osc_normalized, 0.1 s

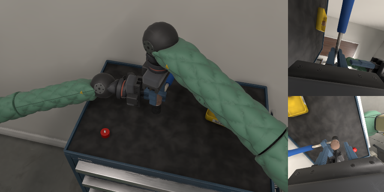R 680 -232 188, 0 0 -100, -100 9 0, 50. L 731 -235 124, 14 -99 0, 0 0 100, 10. Camera 177 -386 817, 59 23 -77, 36 -93 0

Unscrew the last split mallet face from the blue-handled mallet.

[0.003, 0.000, -0.024, 0.000, 0.000, 0.000, 0.09, 0.000, 0.000, 0.000, 0.000, 0.000, 0.000, 1.00]
